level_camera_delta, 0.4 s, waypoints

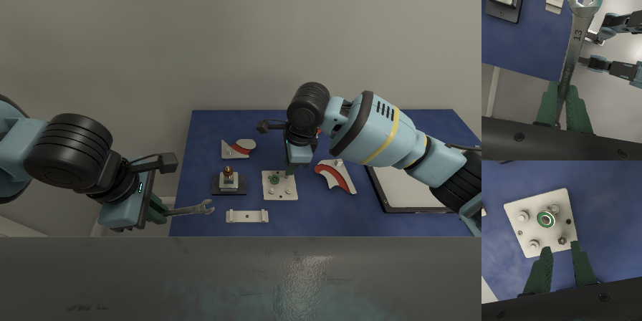R 133 486 333, 0 100 0, 1 0 100, 25. L -160 408 163, 21 98 1, 7 0 -100, 12. Base. Head 0 54. Camera 551, 0 81 59, 100 0 0

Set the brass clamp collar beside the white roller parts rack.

R477458497500500500500 L500500500500500500488 E500500
